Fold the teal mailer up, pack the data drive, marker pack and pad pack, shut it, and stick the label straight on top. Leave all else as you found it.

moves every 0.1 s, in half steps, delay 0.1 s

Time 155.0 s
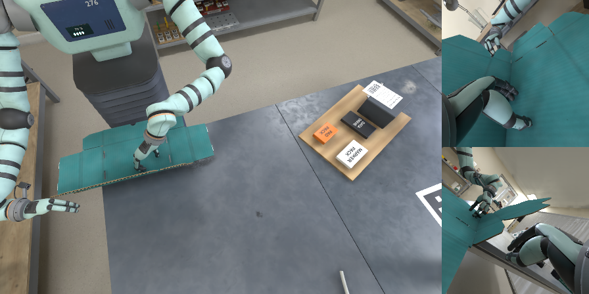C561 R386674295567574504574433497003t512531604i518547606m503547605e330650361 L436677335500600501571500570049t512491605i518429605m503431605e496641408

R501506527494498502500 Lt500499499
R494500524
R492498525
R493498527 Lm500496502
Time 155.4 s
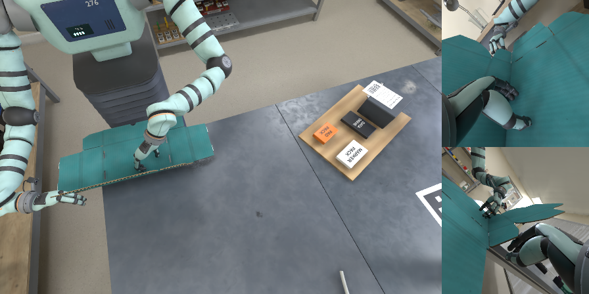C561 R387676300567575501575433502003t512531604i518547606m503547605e329654366 L436677335500600500571500570047t513490604i518431605m503431605e496641408

R493498527 Lt500501500
R493496527 L503512503m500495501
R493492529
R496490530
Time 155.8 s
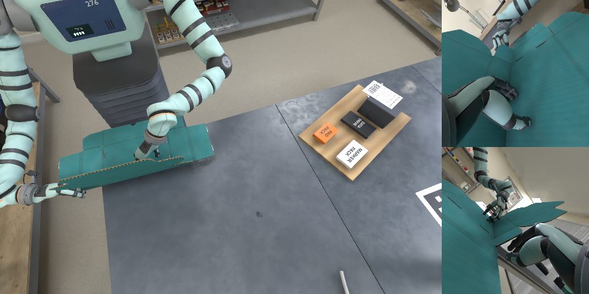C561 R385676306566575502575434502003t512531604i518547606m503547605e326657372 L436677335499600500571500570047t513491604i518431605m503431605e496641409

R496490532 Li499500500
R499490534i500500499e498514530
R503490534
R510488530
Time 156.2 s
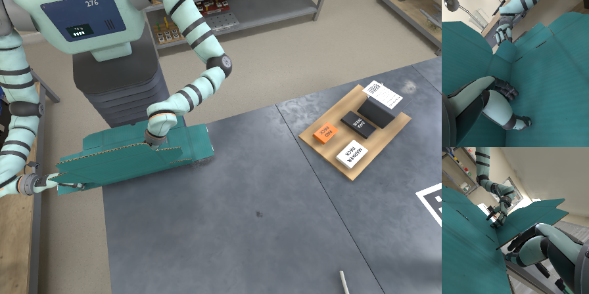C561 R384674313566575502575434502003t512531604i518546605m503547605e324660379 L436677335499600500571500570047t512490604i518430605m503430605e496641409

R517488526i500501500
R523488523
R525488522i500502501 Lm500495502
R527488522
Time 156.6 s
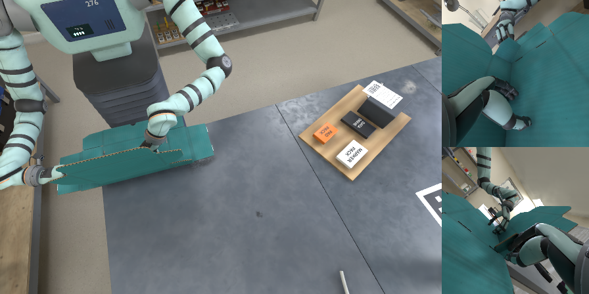C561 R388672319566575502575433502003t512531604i518546604m503547605e325662384 L436677335499600500571500570047t512490604i518430605m503430605e496641409

R526490520 Lt501502501
R525492516
R528494511
R529496507
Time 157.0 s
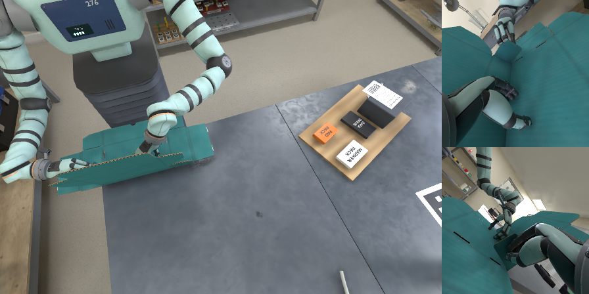C561 R394670323567575502575433502003t512531604i518548605m503547605e327664387 L436677335500600500571500570047t513490605i517430605m503430605e496641409

R530496502i500499500 Li501500500
R529496500 Lt501503500
R527498499
R525500500e506498490
